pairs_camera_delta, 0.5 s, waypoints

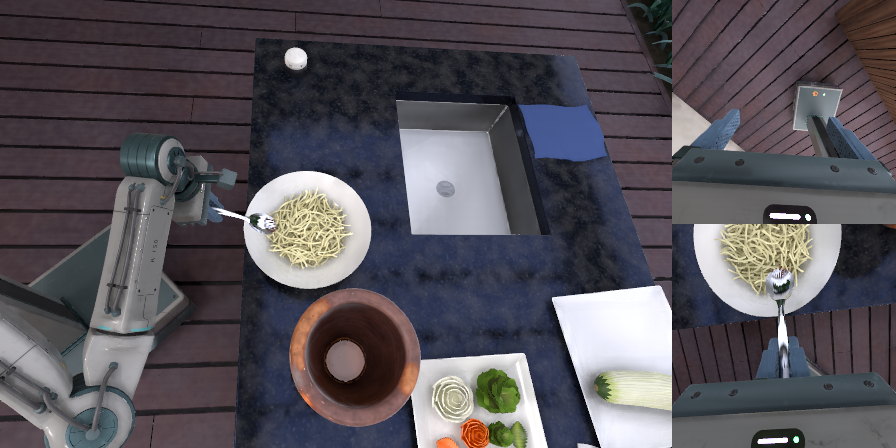R -231 -23 784, 16 34 92, 0 94 -35, 12. L -756 -676 725, -11 39 91, 73 66 -20, 110. Camera 1840, 11 -39 -91

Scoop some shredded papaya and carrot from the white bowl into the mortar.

R: position x=-33 y=+10 z=+17 rotation rx=-1.6 ry=-2.7 rz=-8.3 grip=-12 | L: position x=+0 y=+0 z=+0 rotation rx=+0.1 ry=+0.1 rz=+0.0
